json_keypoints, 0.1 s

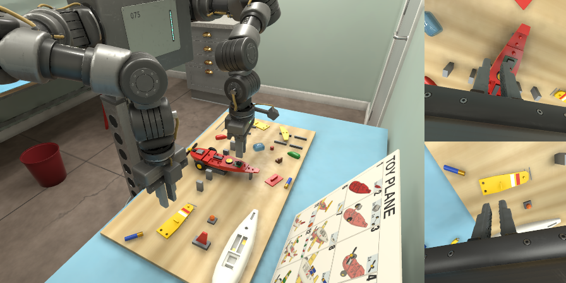R 516 -337 919, 0 1 -100, -3 100 1, 14. L 519 -52 884, 0 0 -100, 29 -96 0, 17. Camera 883 -587 1364, -55 62 -56, 77 64 -4
{"right": {"points": [516.0, -337.9, 1039.0, 516.7, -354.0, 918.9, 515.5, -320.2, 919.1]}, "left": {"points": [519.4, -51.7, 1004.4, 524.4, -69.5, 884.3, 513.4, -34.0, 884.4]}}

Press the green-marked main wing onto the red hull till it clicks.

{"right": {"points": [516.0, -336.8, 1039.1, 516.6, -353.1, 919.0, 515.5, -319.3, 919.2]}, "left": {"points": [496.1, 8.6, 1003.0, 504.5, -5.8, 883.0, 486.6, 22.9, 883.0]}}
